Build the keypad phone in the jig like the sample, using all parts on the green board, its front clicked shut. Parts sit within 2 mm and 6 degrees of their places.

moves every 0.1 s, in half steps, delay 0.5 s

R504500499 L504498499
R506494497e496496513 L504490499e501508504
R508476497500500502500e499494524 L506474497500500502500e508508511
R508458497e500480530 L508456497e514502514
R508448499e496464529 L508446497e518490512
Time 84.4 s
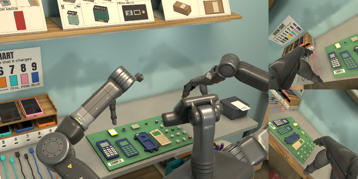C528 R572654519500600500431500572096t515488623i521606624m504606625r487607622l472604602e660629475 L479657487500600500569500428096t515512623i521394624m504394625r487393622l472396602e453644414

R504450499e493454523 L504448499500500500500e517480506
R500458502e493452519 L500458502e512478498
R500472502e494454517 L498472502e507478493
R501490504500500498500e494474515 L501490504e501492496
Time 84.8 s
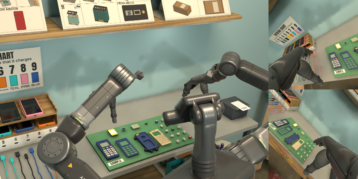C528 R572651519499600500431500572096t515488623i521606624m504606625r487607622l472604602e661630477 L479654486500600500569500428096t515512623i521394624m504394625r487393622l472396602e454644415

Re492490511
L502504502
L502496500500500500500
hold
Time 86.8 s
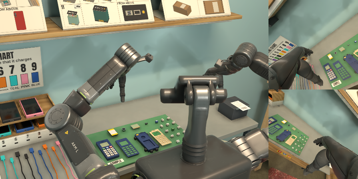C528 R586641518500600500451500587096t515488623i521606624m504606625r487607622l472604602e663620460 L488644509500600500549500413096t515512623i521394624m504394625r487393622l472396602e451639445

hold
hold
Rm500499500
Ri498500500m500485500r500492501l500499501
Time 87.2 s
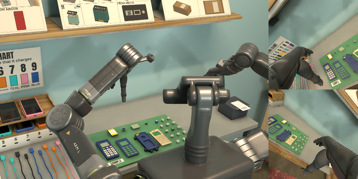C528 R587641517500600500450500587096t515488623i521606624m504606625r487607622l472604602e663620460 L489644508500600500549500413096t515512623i521394624m504394625r487393622l472396602e451639445

Ri496500500m500453485r500462496l502480507
Ri495500500m501445465r502437471l505448498
Rm502457453r502445450l507437471
Ri498500500m502481463r502472451l505457452
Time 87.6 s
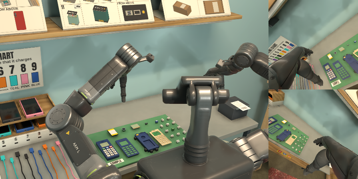C528 R587641517500600500450500587096t515488623i521606624m504606625r487607622l472604602e663620460 L489644508500600500549500413096t515512623i521394624m504394625r487393622l472396602e451639445

Rr501495472l502486460
Rl500500482
Rr500501497
Rt500505501i499495501r500500498l501500498 L489498492
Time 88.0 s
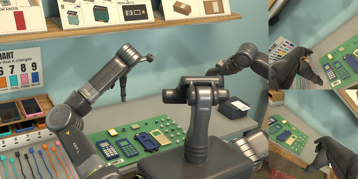C528 R587641517500600500450500587077t515488623i517605624m505554602r488554607l475567607e663620460 L489644508500600500549500413096t515512623i521394624m504394625r487393622l472396602e451639445

Rt500511501i499489501 L471498478e470492476
Rt500512501i500488501 L448498461e447480453
Rt500511500i500487496 L428498446e427470426
Rt500510494i500487488 L414498435e420466406
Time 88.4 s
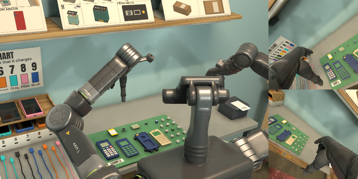C528 R587641517500600500450500587072t515488623i516605624m506543575r490540568l478539561e663620460 L489644508500600500549500413096t515512623i521394624m504394625r487393622l472396602e451639445

Rt500512487i501487483e502502500 L410496432e424462394
Rt500512483i501490486 L410500432e434468388
Rt501509487i501497493 L412498434e444480393
Ri500497498 L412496436e454498404
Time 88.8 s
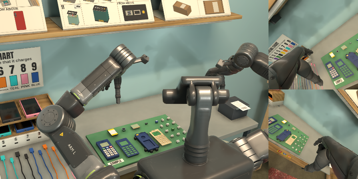C528 R587641517500600500450500587054t515499624i515593625m506543574r490540566l479539560e663620460 L482644503500600500549500413096t515512623i521394624m504394625r487393622l472396602e445638440

Rt500503498i500498500 L412498436
L419498443
Rt500504499i501495499m500500498r500500499l500500499 L439498456
Rt500501500i500499500m500501500r501500500l500501500 L464500473
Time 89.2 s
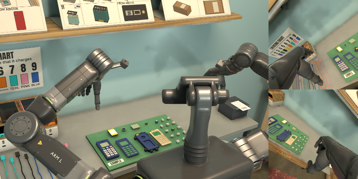C528 R587641517500600500450500587031t516514611i516577608m506543574r490540566l479539560e663620460 L464644490500600500550500413096t515512623i521394624m504394625r487393622l472396602e429631419

Rt500503499i500497499m500500499r500500499l500500499 L484500488
Rt500499500i499502501m500500501r500500501l500500501
Ri500502501
L500498500
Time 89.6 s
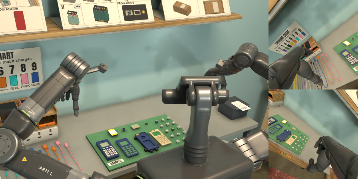C528 R587641517500600500450500587026t516518607i516575607m506543574r490540566l479539560e663620460 L447644478500600500549500413096t515512623i521394624m504394625r487393622l472396602e421633401

hold
hold
R498498498
R498496498t500501500 L498496498
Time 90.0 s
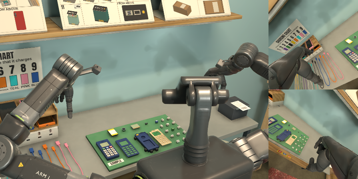C528 R587641517500600500450500587023t516520606i517573607m506543574r490540566l479539560e663620460 L444644475500600500549500413096t515512623i521394624m504394625r487393622l472396602e419635396

hold
hold
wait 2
R500498500
R503500504500498502500
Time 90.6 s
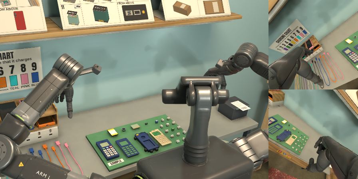C528 R587641517500600500450500587025t516519606i517574608m506543574r490540566l478539560e663620460 L444643475500600500549500413096t515512623i521394624m504394625r487393622l472396602e419635396

R508500511499498506500
R513502520497496508500
R516502528497496510500
R519508536496494513500
R520514542496492517500e510556525
R521522548494490517500e506564529
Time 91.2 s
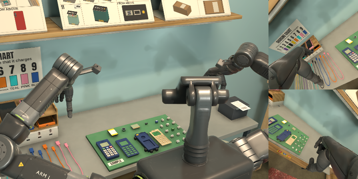C528 R587641517500600500450500587024t516520606i517574608m506543574r490540566l478539560e664620461 L444643475500600500549500413096t515512623i521394624m504394625r487393622l472396602e419634396

R518528554495488519500
R512540559495486519500
R503548562495482519500
R489560562495478519500e476582556
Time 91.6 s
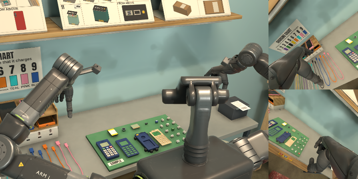C528 R590642523492600498447498585024t516520606i517574608m506543574r490540566l478539560e665628464 L444643475500600500549500413096t515512623i521394624m504394625r487393622l472396602e419634396

R475568564494476517500e464582562
R456574563494474517500e449582568
R436578560496470515500e435580570
R415586553498466512500e423574570
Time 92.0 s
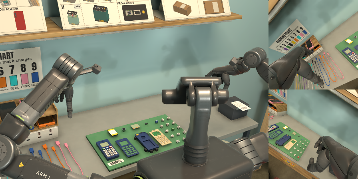C528 R593647533479598492441494581024t516520606i517574608m506543574r490540566l478539560e666643472 L444643475500600500549500413096t515512623i521394624m504394625r487393622l472396602e419635396

R395582543501464510500e413560569
R379578533503460508500e402550566
R366572521505458505500e392540564
R356562510508456503500e383528559
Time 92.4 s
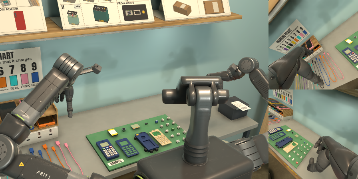C528 R589661546469594484430489570024t516520606i517574608m506543574r490540566l478539560e659659484 L444643476500600500549500413096t515512623i521394624m504394625r487393622l472396602e419635396

R348556497512456502500e380516553
R346546485514456500500e379504543
R351536475516456498500e378494536
R358528466520456495500e379486527
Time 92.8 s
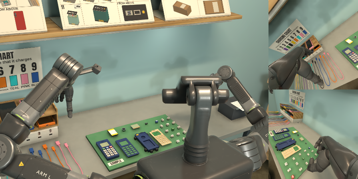C528 R568678556467591474415484550024t516520606i517574608m506543574r490540566l478539560e641673499 L444643476500600500549500413096t515512623i521394624m504394625r487393622l472396602e419635396

R365522461521456495500e381478519
R377514459521460495500e389472512
R389508459523462493500e396468505
R401506459523464493500e405468497
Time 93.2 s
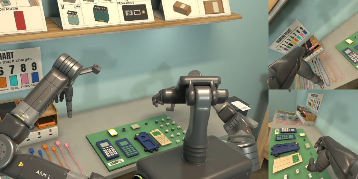C528 R538691556475592471404480519024t516520606i517574608m506543574r490540566l478539560e616676509 L444643476500600500549500413096t515512623i521394624m504394625r487393622l472396602e419634396

R416502461521468493500e414470492
R430498463520472495500e428472490
R443496470518476495500e440474488
R456496474516480496500e450476489
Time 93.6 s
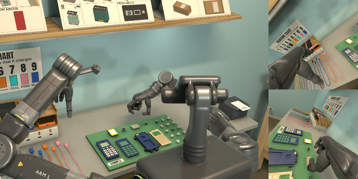C528 R511696550487596477402484486024t516520606i517574608m506543574r490540567l478539560e592672513 L444643476500600500549500413096t515512623i521394624m504394625r487393622l472396602e419634396

R467496480514484496500
R478494485510490497500
R486496490506494499500
hold
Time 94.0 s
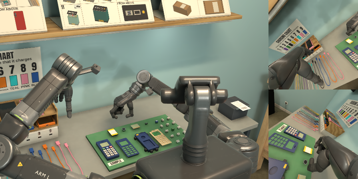C528 R493697543496599490408493462024t516520606i517574608m506543574r490540566l478539560e575666512 L444643475500600500549500413096t515512623i521394624m504394625r487393622l472396602e419634396

L504498499
R504498499500500500500
hold
hold
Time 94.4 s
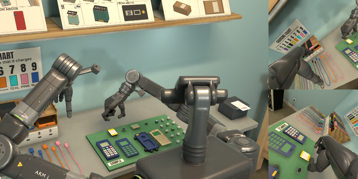C528 R485697539500600499413499451024t516520606i517574608m506543574r490540567l478539560e566662510 L444643475500600500549500413096t515512623i521394624m504394625r487393622l472396602e419634396

hold
hold
R504496497
R506496497
R506498499
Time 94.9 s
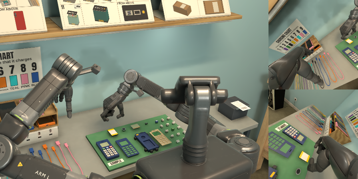C528 R484697539500600500413500450024t516520606i517574608m506543574r490540566l478539560e566662510 L444644475500600500549500413096t515512623i521394624m504394625r487393622l472396602e419634396

hold
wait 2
R502504498
R502512498
R502522498
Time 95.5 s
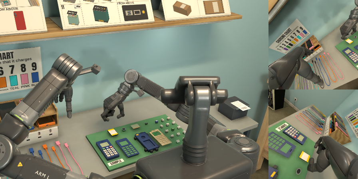C528 R485697538500600500413500450024t516520606i517574608m506543574r490540566l478539560e566662510 L444643475500600500549500413096t515512623i521394624m504394625r487393622l472396602e419634396

R504524499
R504526499
R504528499
R502530498
R502530498
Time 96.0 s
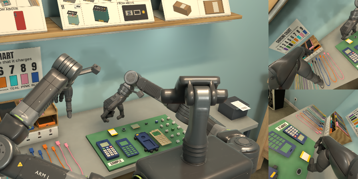C528 R485699538500600500413500450024t516520606i517574608m506543574r490540567l478539560e566663510 L444643475500600500549500413096t515512623i521394624m504394625r487393622l472396602e419634396

R502528498
R502524500
R502516500
R504510499
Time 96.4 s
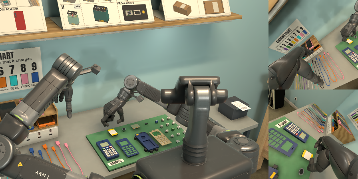C528 R485705538500600500413500450024t516520606i517574608m506543574r490540566l478539560e566666510 L444643475500600500549500413096t515512623i521394624m504394625r487393622l472396602e419634396

R504504497
hold
hold
R502498500
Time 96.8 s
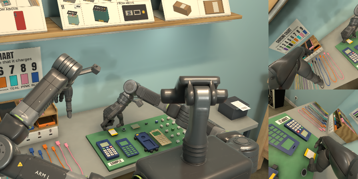C528 R485711538500600500413500450024t516520606i517574608m506543574r490540567l478539560e566669509 L444643475500600500549500413096t515512623i521394624m504394625r487393622l472396602e419634396

hold
hold
hold
R506508499
R506518499
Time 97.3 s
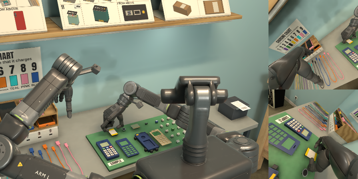C528 R485712538500600500413500450024t516520606i517574608m506543574r490540566l478539560e567670509 L444643475500600500549500413096t515512623i521394624m504394625r487393622l472396602e419634396

R506520499
R504510499
R502504498
hold
R502498498
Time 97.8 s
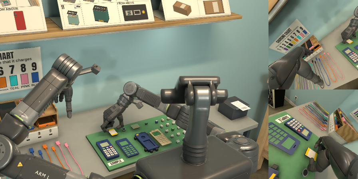C528 R485713538500600500413500450024t516520606i517574608m506543574r490540566l478539560e566670509 L444643475500600500549500413096t515512623i521394624m504394625r487393622l472396602e419634396

hold
hold
Rt501504500i501495500
hold
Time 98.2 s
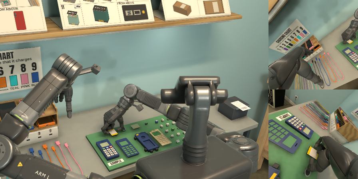C528 R485716538500600500413500450024t516520606i517574608m506543574r490540566l478539560e567672509 L444644475500600500549500413096t515512623i521394624m504394625r487393622l472396602e419634396

Ri500495500
Rt500503500i500495500
Ri500495500
Rt500498500i500499499l500500499
Rt500501499i501497498m500500499r500500498
Rt500503499i501497498m500500497r500500497l501500497
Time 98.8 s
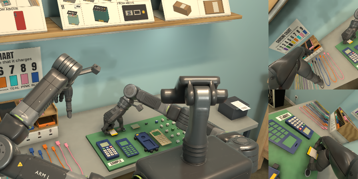C528 R485716538500600500413500450019t517523606i517570608m506543574r490540567l478539560e567672509 L444643475500600500549500413096t515512623i521394624m504394625r487393622l472396602e419634396

R502494500
R502486498t500504499i500496499m500500497r500500497l501501497
R511470494m500500497r500500497l501500497
R529456488m500500497r500500497e539486517
